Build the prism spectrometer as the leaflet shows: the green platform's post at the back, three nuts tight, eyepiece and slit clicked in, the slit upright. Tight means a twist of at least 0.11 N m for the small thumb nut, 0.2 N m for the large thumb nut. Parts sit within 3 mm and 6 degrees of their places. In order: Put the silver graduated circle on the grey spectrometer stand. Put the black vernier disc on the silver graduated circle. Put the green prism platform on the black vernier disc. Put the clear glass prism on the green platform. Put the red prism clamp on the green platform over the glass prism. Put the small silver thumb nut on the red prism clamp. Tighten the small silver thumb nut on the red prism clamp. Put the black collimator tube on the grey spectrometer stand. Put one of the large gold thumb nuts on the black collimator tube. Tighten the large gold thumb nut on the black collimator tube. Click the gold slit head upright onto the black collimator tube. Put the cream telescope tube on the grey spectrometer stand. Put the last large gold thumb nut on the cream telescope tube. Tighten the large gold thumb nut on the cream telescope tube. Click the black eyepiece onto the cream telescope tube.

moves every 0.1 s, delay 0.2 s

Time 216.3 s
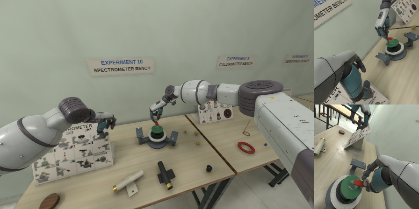C529 R497621417500600500400500501000t509545653i535573655m509556587e594539339 L428608365500600500481500402018t524469633i525414635m509446593e348589260 E491529

Rt511505498i493495498
Rt510507497i494495497
Rt509508498i495494498
Rt504500500i497501500
Rt502498500i499503500
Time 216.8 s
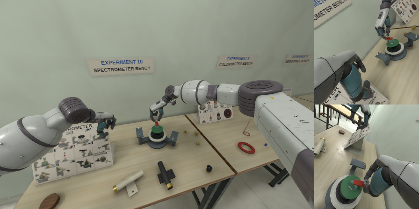C529 R497621417500600500400500501006t519540653i525577654m509556587e594539339 L428608364500600500481500402018t524469633i525414635m509446593e348589260 E491529

Rt501496500i500504500
Rt499497499i503503499
Rt493500499i508501500
Rt487504500i513496500
Rt485508500i513493500
